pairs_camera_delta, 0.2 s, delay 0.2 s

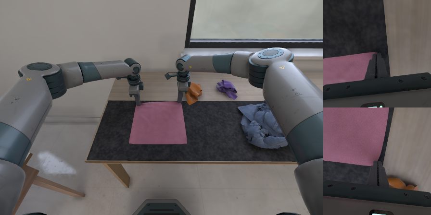R 113 -44 850, 0 66 75, 0 -75 66, 2. L -146 -26 848, 0 66 75, 0 -75 66, 3. Base. Head 0 49. Camera 638, 0 -66 -75

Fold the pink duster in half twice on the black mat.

R: position x=+0 y=-2 z=-1 grip=+1 | L: position x=+0 y=+1 z=+2 rotation rx=+0.2 ry=+0.0 rz=+0.0 grip=+2 | base forward=+0 left=+0 turn_left=+0.0
